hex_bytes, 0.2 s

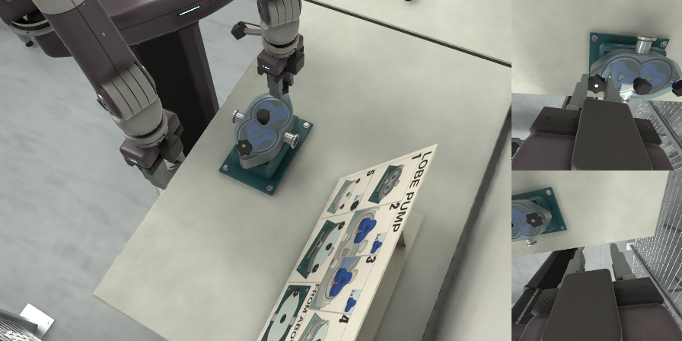R -211 711 386, 0 100 0, -46 0 -89, 49. L -7 807 629, -1 100 -1, -58 -1 -82, 32. Base. Camera 943, -7 88 47, 100 8 0

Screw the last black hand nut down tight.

8008008008008008007958018008008037F2B46B49800800800
